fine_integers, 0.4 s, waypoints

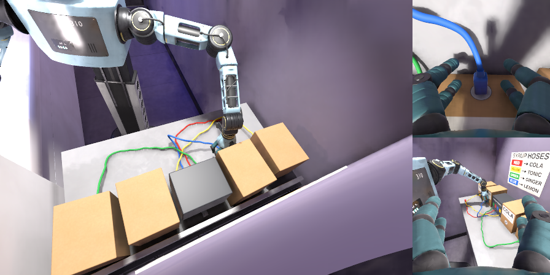R 353 -164 1307, -4 100 -7, 100 4 -2, 112, tips 19 -66 131, 19 66 131, -19 66 131, -19 -66 131. L 361 588 907, 9 4 -100, -43 90 0, 62, tips 18 39 131, 19 -39 131, -19 -40 131, -19 39 131. Base. Camera 758 385 1689, -51 13 -85, 4 99 13
35292,-16436,130710,-12414,-12668,-11362,11170,1858,-6584,13116,1857,6571,13121,-1857,6571,13121,-1857,-6569,13122,36057,58792,90712,-6723,29751,241,6233,1847,3911,13091,1857,-3941,13117,-1857,-3969,13093,-1857,3934,13109,0,0,0

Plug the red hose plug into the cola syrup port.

35239,-16449,130723,-12406,-12652,-11365,11170,1858,-6583,13117,1857,6567,13123,-1857,6567,13123,-1857,-6567,13123,31867,58430,94607,-8525,28921,1042,6142,1852,3865,13081,1857,-3902,13136,-1857,-3934,13105,-1857,3896,13121,13,6,-3
